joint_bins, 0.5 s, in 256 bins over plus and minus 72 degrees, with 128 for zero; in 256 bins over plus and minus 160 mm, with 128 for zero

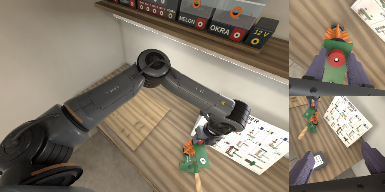R joints 145 64 -132 81 -64 55 -150, 542 -398 553, 30 66 -69, 94 -10 32, 94. L joints 99 14 -112 81 -71 11 31, 536 76 228, 0 0 -100, 80 -60 0, 42. Torso joints 673. Base. Camera 200 63 839, 32 52 -79, 85 -53 0

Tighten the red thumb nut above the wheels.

128 128 128 128 128 128 128 255 128 128 127 128 128 129 234 114 129 128 128 128
